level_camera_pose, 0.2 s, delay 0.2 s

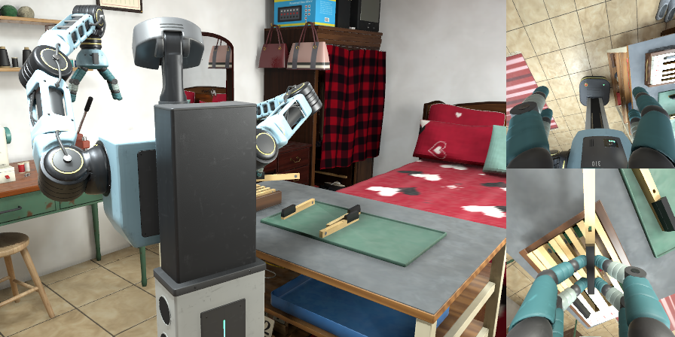R 4 394 1609, 0 100 -1, 28 -1 -96, 5, tips 19 -11 130, 19 11 130, -19 11 130, -19 -10 131. L -464 91 1314, 0 100 0, 83 0 56, 112, tips 19 66 131, 19 -66 131, -19 -66 131, -19 66 131. Base. Camera 520, 0 23 97, 100 0 0
R501599652500600499528499404005t500500500i500500500m500500500r500500500 L384523578500600500583500556112t500500500i500500500m500500500r500500500 B500500500

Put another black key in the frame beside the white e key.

R481599649500600500559500419000t500511495i500482491m500483491r500518491
